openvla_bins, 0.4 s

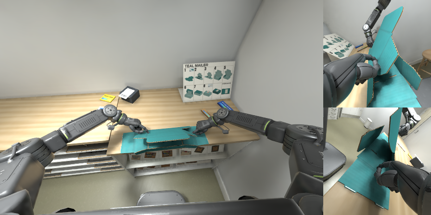R 248 170 712, -3 67 74, -100 -1 -3, 0, tips 28 65 79, 24 92 102, 4 33 54, -9 32 49, -18 31 46. L -130 153 623, 26 86 44, -95 30 -4, 0, tips 28 -66 80, 24 -92 102, 5 -34 54, -8 -31 49, -18 -32 45. Base. Head -3 48. Camera 1510, 0 -67 -74

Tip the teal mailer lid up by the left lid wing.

128 128 128 128 128 128 0 128 128 128 128 128 128 128 128 128 128 128 128 128 128 128 145 125 142 152 117 129 0 128 128 128 128 128 128 128 128 128 128 128 128 128 128 128 128 128 128 128 128
